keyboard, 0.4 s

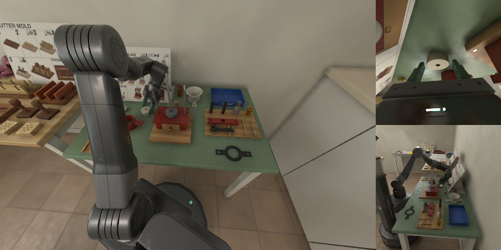R -239 500 536, -44 84 -32, 58 0 -81, 71. Base. Head -61 50. Camera 525, 0 77 64, 100 0 0

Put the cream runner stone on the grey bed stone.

> f6
